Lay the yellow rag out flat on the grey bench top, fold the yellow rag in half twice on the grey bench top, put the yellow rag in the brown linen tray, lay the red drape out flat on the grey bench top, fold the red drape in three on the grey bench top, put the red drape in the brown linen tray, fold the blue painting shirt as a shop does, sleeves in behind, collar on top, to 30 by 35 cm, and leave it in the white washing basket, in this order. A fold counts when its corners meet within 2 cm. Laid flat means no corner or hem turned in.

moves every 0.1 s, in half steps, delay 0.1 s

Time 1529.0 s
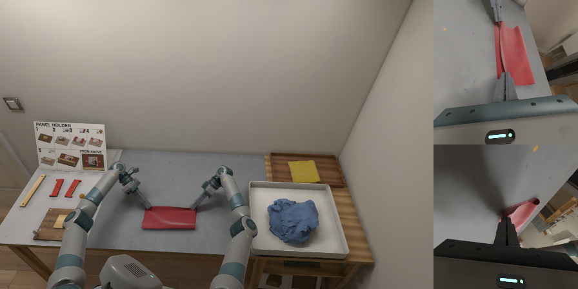C544 R470829463434564460496444417002e534785406 L413829464562564455497444417002e349782412

hold
R501498496
hold
hold
R501498496497500500500 L500498497497500500500
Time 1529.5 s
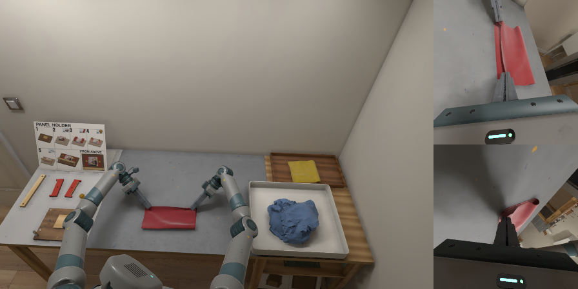C544 R470829463434564460496444417002e534785406 L413829465562564455497444417002e349782412

R500498494496500499500
R501498493492500500500 L501500496493500499500
R501498493489500501500 L501500496490500499500
R502498491489500501500 L501500496489500501500
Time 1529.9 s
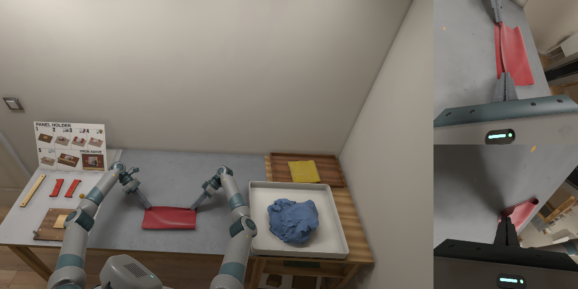C544 R470829462434562458496442419002e533785406 L413829464562563453497442418002e350782413

R502500491487498499500 L503500497489502501500
R504500490489498501500 L504500496490502502500
L503500494492502500500
hold
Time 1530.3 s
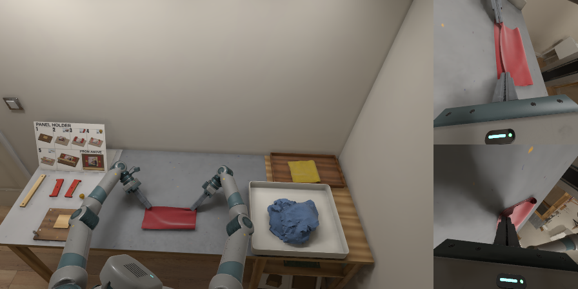C544 R470829462434559454497436423002e530784408 L413830464562559449496437422002e355781415

hold
R501496496
hold
hold
R501492490499500501516 L498492490500500500516
